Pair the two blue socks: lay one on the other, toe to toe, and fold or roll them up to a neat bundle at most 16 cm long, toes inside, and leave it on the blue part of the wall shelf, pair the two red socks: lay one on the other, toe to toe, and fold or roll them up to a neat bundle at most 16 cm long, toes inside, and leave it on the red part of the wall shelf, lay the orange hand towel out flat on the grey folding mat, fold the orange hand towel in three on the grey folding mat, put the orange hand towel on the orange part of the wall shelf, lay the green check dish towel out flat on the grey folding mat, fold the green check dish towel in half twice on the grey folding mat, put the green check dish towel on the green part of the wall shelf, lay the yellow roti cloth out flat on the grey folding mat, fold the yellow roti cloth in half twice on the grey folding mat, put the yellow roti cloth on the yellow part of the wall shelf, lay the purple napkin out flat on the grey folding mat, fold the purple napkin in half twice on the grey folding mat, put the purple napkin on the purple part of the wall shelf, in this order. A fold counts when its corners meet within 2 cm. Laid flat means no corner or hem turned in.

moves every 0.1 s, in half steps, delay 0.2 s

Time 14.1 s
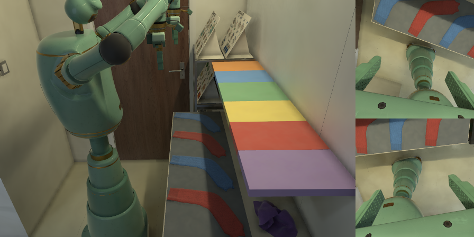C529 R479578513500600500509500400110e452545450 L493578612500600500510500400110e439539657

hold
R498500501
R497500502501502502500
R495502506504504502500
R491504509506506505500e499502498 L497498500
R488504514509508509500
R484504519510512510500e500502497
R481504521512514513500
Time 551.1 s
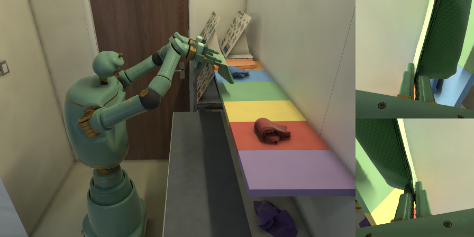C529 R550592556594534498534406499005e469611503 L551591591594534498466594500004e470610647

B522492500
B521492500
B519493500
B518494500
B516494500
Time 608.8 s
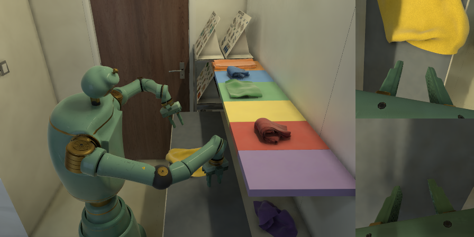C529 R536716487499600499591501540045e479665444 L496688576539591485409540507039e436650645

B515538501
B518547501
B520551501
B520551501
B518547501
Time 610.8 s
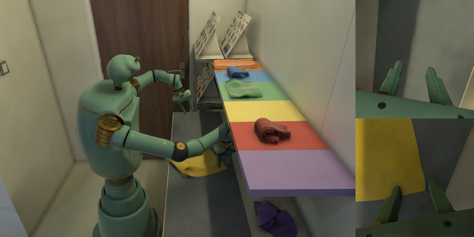C529 R553724529498600499591502541045e495668488 L512688617539591485409540507039e452650686

hold
hold
hold
R497502500
R497506500
R500506500
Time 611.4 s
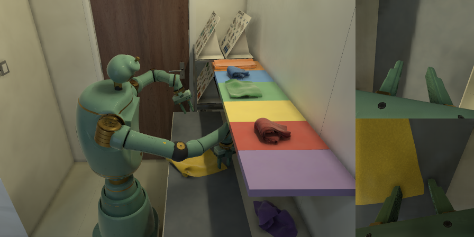C529 R554725529499600499591502541045e495668489 L512688617539591485409540507039e452650686

R500506500
R500506500
hold
hold
R499506498500502500494
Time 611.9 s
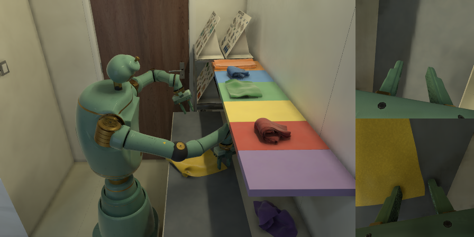C529 R554726529499600499591502541045e495669489 L512688617539591485409540507039e452650686

R497506500
R495506496500500500500
R493506497500500500494
R493506497
R493506497500500500494
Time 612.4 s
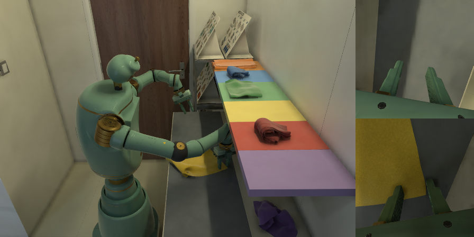C529 R553726529498600499591502540033e495669488 L512688617539591485409540507039e452650686

R492506496
R492506496500500500495
R492506496
R493508497500500500494
R492508496
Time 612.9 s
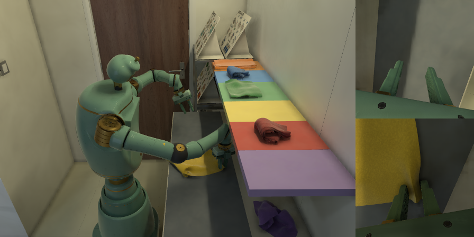C529 R552726528499600499592502540021e494670486 L512688617539591485409540507039e452650686

R492506496501500502495
R492508496
R495508496500500500497
R492506496
R492506496500500500497
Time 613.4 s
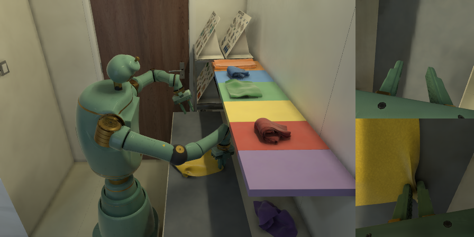C529 R550726528499600499591502540004e494670484 L512688617539591485409540507039e452650686

R494508495
R495508496
hold
R498506497
R499506498498500501504
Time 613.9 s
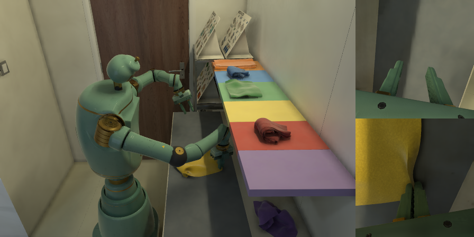C529 R549726527499600499591501540002e493671483 L512688617539591485409540507039e452650686

hold
hold
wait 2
R484482502
R471454504
R464436504503504493500
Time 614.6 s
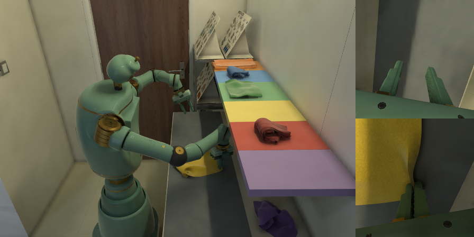C529 R549726527498600498591502540002e493670482 L512688617539591485409540507039e452650686

R459434505505506489500
R456432504504506485500
R455428505506508481500
R457422506506510478500
R461418504506510478500
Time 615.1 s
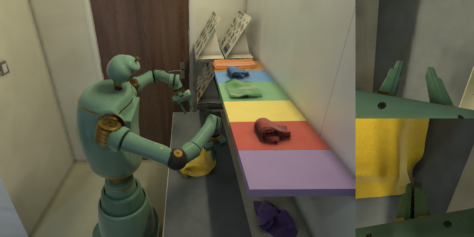C529 R538708529510599501593490536002e492664468 L512688617539591485409540507039e452650686

R467412502506510478500
R472408503505510477500
R476402505505510477500
R479396505506510478500e499434491
R482392506505510477500
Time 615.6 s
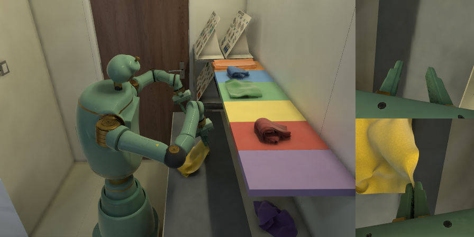C529 R529685530533594505591467526002e491649459 L512688617539591485409540507039e452650686

R485394506505510477500
R490396507506510478500
R495396503506510478500e492434506
R497394500504508482500
R499398498502504486500
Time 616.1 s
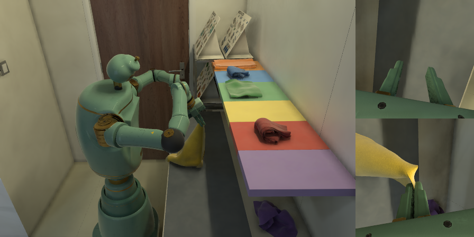C529 R525652531555583506582445514002e490629459 L512688617539591485409540507039e452650686

R500400497503504488500
R500404497503504488500
R502406496502504489500e484452512
R502406496502504489500
R503412500503504490500
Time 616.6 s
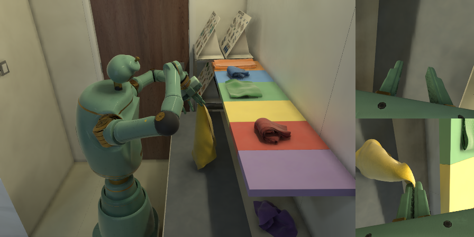C529 R526625531565576506576435509002e485612462 L512688617539591485409540507039e452650686

R502420503503504490500
R504426502503504490500
R504436499503504490500
R502462499
hold
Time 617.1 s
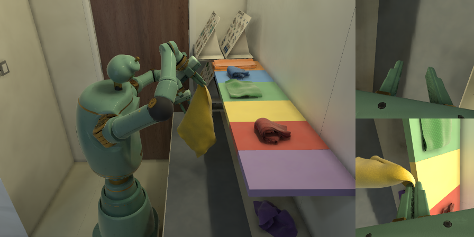C529 R527604531571571505570429505002e480601466 L512688617539591485409540507039e452650686

hold
hold
hold
hold
hold
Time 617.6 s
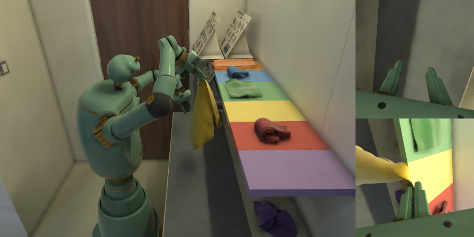C529 R527602531571570505570428504002e480600466 L512688617539591485409540507039e452650686

hold
hold
R497500500
hold
hold
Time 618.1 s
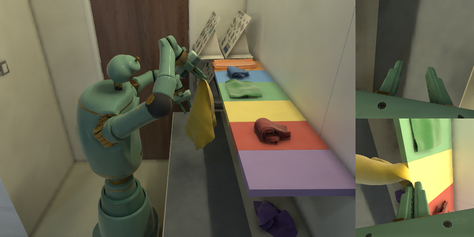C529 R527602531571570505570429504002e480601466 L512688617539591485409540507039e452650686

hold
hold
hold
hold
hold
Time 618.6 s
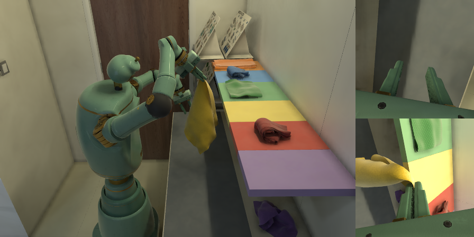C529 R527603531571570505570429504002e480600466 L512688617539591485409540507039e452650686

hold
hold
hold
hold
hold
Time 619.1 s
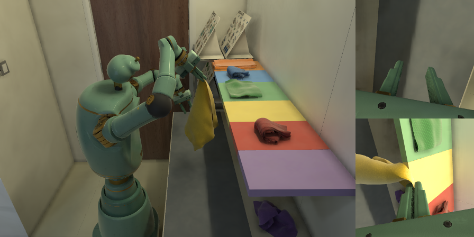C529 R527603531571570505570429504002e480600466 L512688617539591485409540507039e452650686

hold
hold
hold
hold
hold
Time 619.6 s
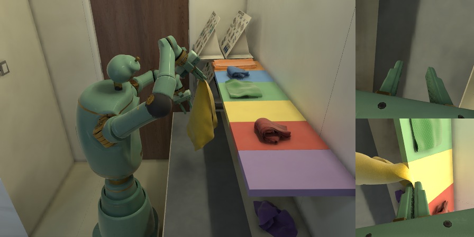C529 R527603531571570505570429504002e480600466 L512688617539591485409540507039e452650686

hold
hold
hold
hold
hold
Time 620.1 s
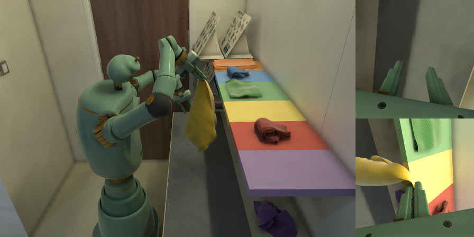C529 R527603531571570505570429504002e480600466 L512688617539591485409540507039e452650686

hold
hold
hold
hold
hold
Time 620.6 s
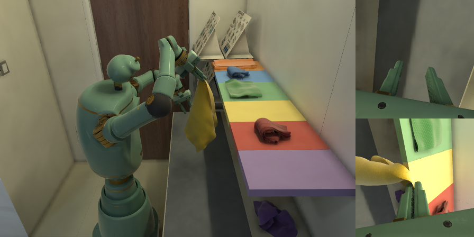C529 R527603531571570505570429504002e480600466 L512688617539591485409540507039e452650686

hold
hold
hold
hold
hold
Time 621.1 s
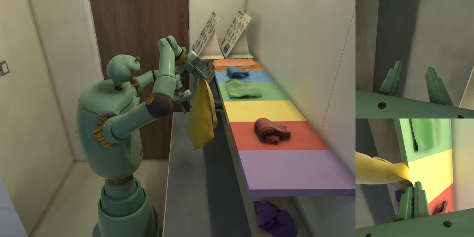C529 R527603531571570505570429504002e480600466 L512688617539591485409540507039e452650686

hold
hold
hold
hold
hold
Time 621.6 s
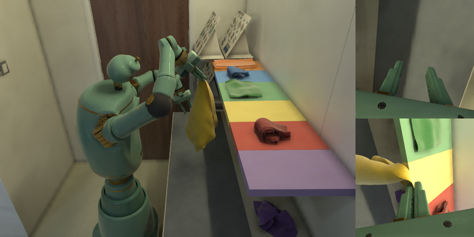C529 R527603531571570505570429504002e480600466 L512688617539591485409540507039e452650686

hold
hold
hold
hold
hold
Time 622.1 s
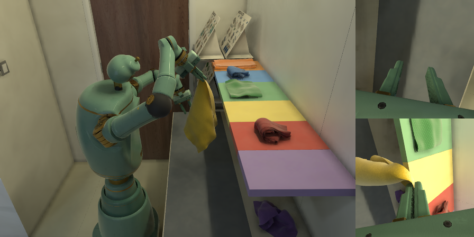C529 R527603531571570505570429504002e480600466 L512688617539591485409540507039e452650686

hold
hold
hold
hold
hold
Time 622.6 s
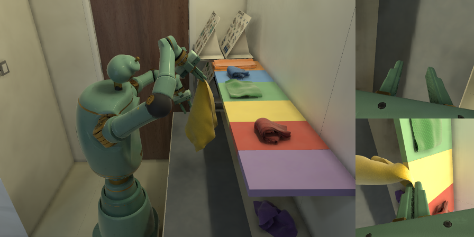C529 R527603531571570505570429504002e480600466 L512688617539591485409540507039e452650686

hold
hold
hold
hold
hold
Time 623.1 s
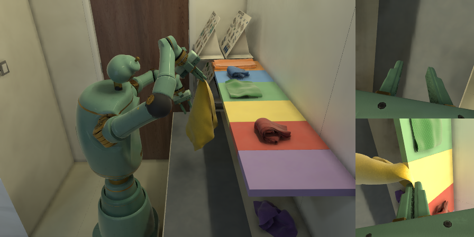C529 R527603531571570505570429504002e480600466 L512688617539591485409540507039e452650686

hold
hold
hold
hold
hold
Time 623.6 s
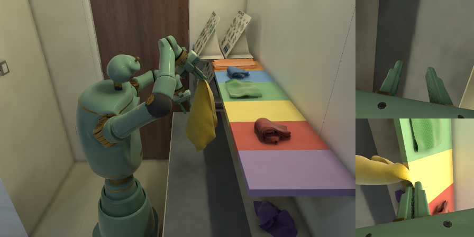C529 R527603531571570505570429504002e480600466 L512688617539591485409540507039e452650686

hold
hold
L502494496490502503500
L505488494480502507500
L509486491476502507500
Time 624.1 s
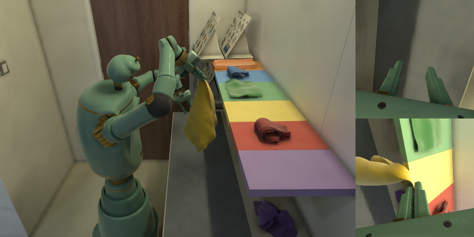C529 R527603531571570505570429504002e480601466 L512688617538591482408540506039e451650686

L511486487475504506500
L511484485473504507500
L512482482471502508500
L512482479469502508500
L512482476467504509500
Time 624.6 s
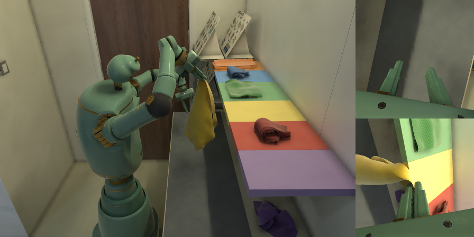C529 R527603531571570505570429504002e480601466 L515684613531586459406533499039e449650687

L514480475467504509500
L516480474467504509500
L516482471465504510500
L518482467465504510500
L518482463465504510500
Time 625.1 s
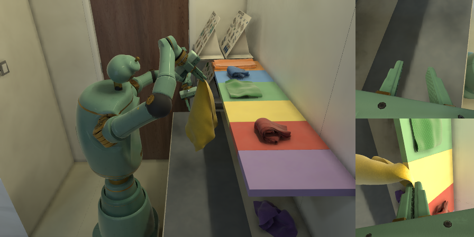C529 R527603531571570505570428504002e480600466 L519679606521571432403523493039e451653686

L516484457467504509500
L516484454466502507500
L517484456467502509500
L516484454467504509500
L513482453469504508500
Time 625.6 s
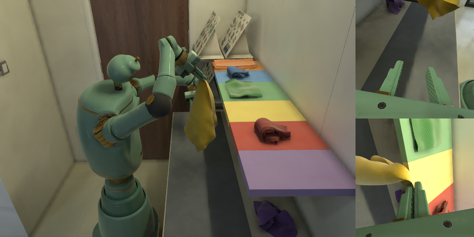C529 R527602531571570505570429504002e480600466 L525674594513547413401511491039e457660682

L513484456473502507500e524524478
Re507506503 L514484458474502509500
L512486459476502507500
R500500500499500498500 L510492463479502505500e518546470
L506496478487502502500
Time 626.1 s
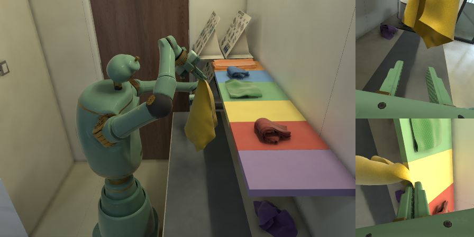C529 R527602531571570505570428504002e481601466 L529670582507523403400501493039e464668675

hold
hold
hold
hold
hold
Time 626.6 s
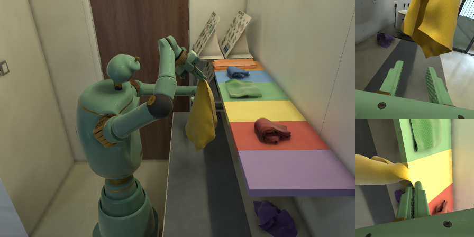C529 R527602531572569505569428505002e481601467 L530670579506517402400500494039e466673672

hold
hold
hold
hold
hold
R500500500500492500500 L494498499
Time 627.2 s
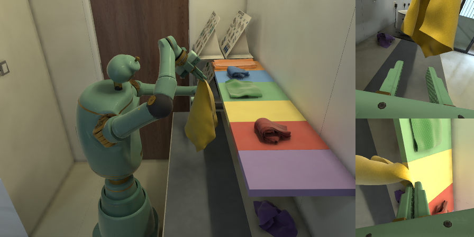C529 R527603531572570505569428505002e481601467 L530670579506517402400500493039e466673672

R502500503500484500500 L490498497500502500500e499510496
R504498502502480499500 L491498494500504500500
R504500502502478499500 L491498494500506500500
R504500502500478500500 L489498495500506500500
R502500503500476500500 L489498495498504501500
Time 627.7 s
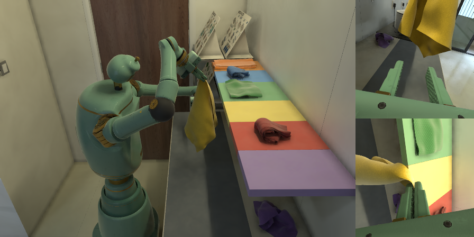C529 R528603531570569516568428514002e483607465 L528669578504518402400500496039e466674671

R502500503500474500500 L488498497500506500500
R504500502500474500500 L488498497500506500500
R506500501500474500500 L489498495500506500500
R504500502500472500500 L489498495500506500500
R504498502500472500500 L489498495500506500500
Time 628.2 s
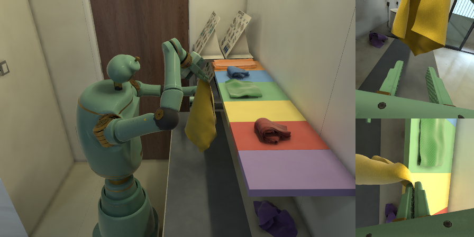C529 R529603532565570530563428529002e487615463 L525669577499517401400499501039e466674671

R504498502502472499500 L487498495500506500500
R502500503502470499500 L487498495500506500500
R504500502500470500500 L488498494500506500500
R504498502500470500500e512522513 L488498494500506500500e503510493
R503498500500472500500 L488496497500506500500
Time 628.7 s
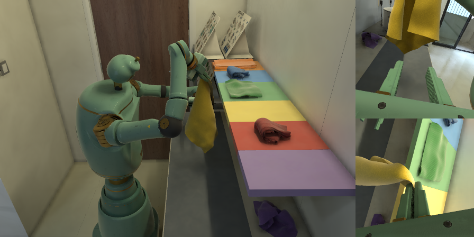C529 R531603533552569549551428547002e490622464 L522669575493517402400499507039e467674670

R501500502499472498500 L486498498500506500500e501512492
R500500500500472500500 L485498496500506500504
R500498500500474500500 L487498495500506500500
R500500503500474500500 L488498494500506500500
R501500504500474500500 L489498495500506500500
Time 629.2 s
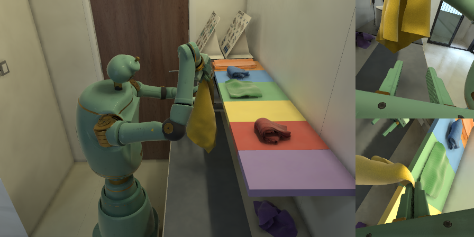C529 R531603533537570561537428559002e492626467 L519668574488517402401499512043e467677668

R501500502500476500500 L489498495500506500500
R500498500500478500500 L489498495500504500500
R500496500500478500500 L488498497500504500504
R500498500500480500500 L489498498500504500500
R500500500500484500500 L492498499500504500497
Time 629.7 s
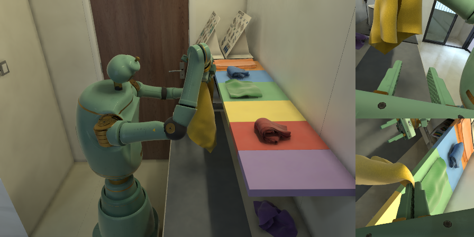C529 R532603534522570568522428566002e493626470 L516668573483517403401499517047e468677668

R499500498499490498500 L495498496
R497498500
hold
L498498501
hold
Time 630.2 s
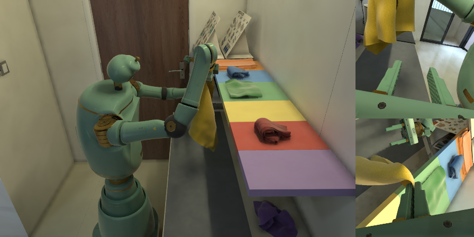C529 R532603533516570570516428568002e493626471 L515668572481517403402499519044e468677668

hold
hold
hold
hold
hold
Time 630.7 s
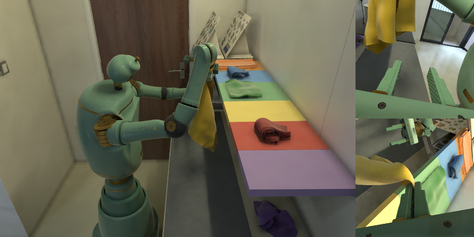C529 R532603534516570570516428568002e493626471 L515668573481517403402499519044e468677668

hold
hold
hold
hold
hold
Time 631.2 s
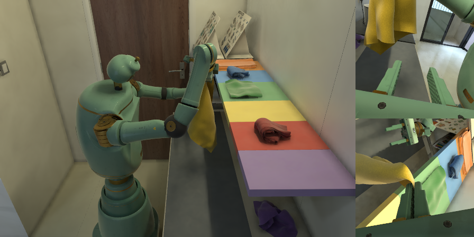C529 R532603534516570570516428568002e493626471 L515668573481517403402499519044e468677668

hold
hold
hold
hold
hold
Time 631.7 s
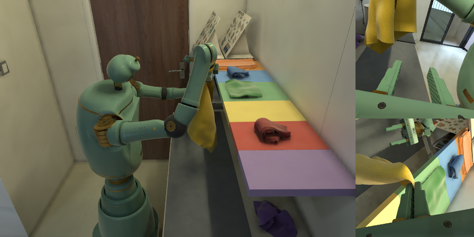C529 R532603534516570570516428568002e493626471 L515668573481517403402499519044e468677668

hold
hold
hold
hold
hold
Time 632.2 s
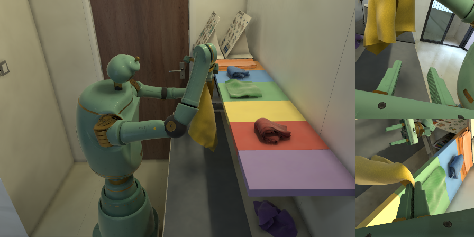C529 R532603534516570570516428568002e493626471 L515668573481517403402499519044e468677668

hold
hold
hold
hold
hold
hold
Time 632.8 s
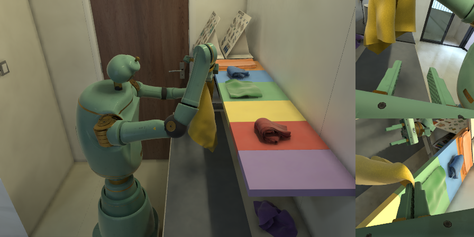C529 R532603534516570570516428568002e493626471 L515668573481517403402499519044e468677668

hold
hold
hold
hold
R499500498495504494500
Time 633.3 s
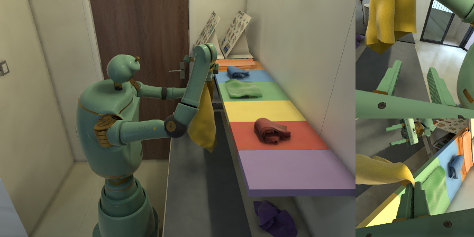C529 R532603534516570570516428568002e493626471 L515668573481517403402499519044e468677668

R499502498489508488500
R496504498484510484500
R496504498481510484500
R497502500481510484500
R497500500480510482500
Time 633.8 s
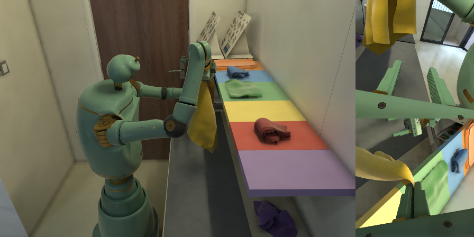C529 R532604533529575560514435574002e493624470 L515668573481517403402499519044e468677668

R498500497479512481500
R495500496479514481500
R495502496479514481500
R497500495478514479500
R497500495478514479500
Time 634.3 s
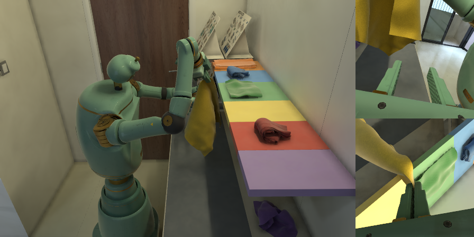C529 R531604533549578540513448585002e491619469 L515668573481517403402499519044e468677668

R495498496478514479500
R495498496476514478500e483466493
R495498496475514479500
R494500495476514480500
R493498497478512479500e486468501 L500498500
